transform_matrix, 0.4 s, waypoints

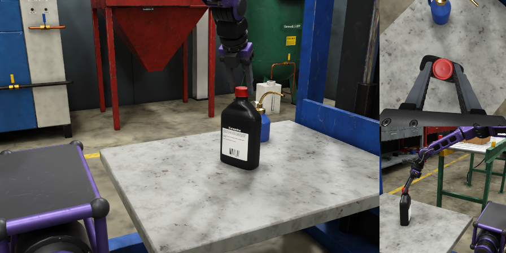R 745 148 226, 36 28 -89, 61 -80 -1, 38. Camera 223 -686 432, 38 87 -31, 92 -40 -1
matrix: 0.711 0.606 0.356 0.745 0.536 -0.795 0.284 0.148 0.455 -0.011 -0.890 0.226; gripper: 0.038

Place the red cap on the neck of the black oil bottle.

matrix: 0.897 0.070 0.437 0.742 0.061 -0.998 0.033 0.152 0.438 -0.003 -0.899 0.214; gripper: 0.001
